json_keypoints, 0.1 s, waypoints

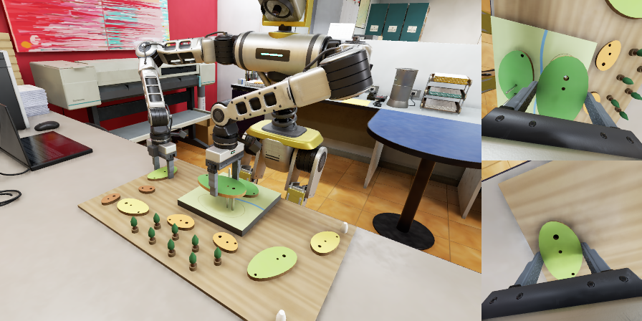R 319 -302 22, 0 0 -100, 8 100 0, 72. L 368 22 109, 0 0 -100, 100 -1 0, 89. Base. Camera 894 417 496, -76 -50 -43, -56 82 4
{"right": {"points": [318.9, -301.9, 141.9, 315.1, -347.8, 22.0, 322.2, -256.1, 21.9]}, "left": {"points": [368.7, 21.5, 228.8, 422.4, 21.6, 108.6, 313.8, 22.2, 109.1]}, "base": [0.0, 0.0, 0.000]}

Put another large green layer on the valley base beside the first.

{"right": {"points": [319.0, -301.9, 142.4, 316.0, -343.2, 22.5, 321.5, -260.8, 22.4]}, "left": {"points": [368.4, 21.0, 208.8, 416.9, 21.7, 88.6, 318.9, 21.1, 89.0]}, "base": [0.2, 0.0, 0.000]}
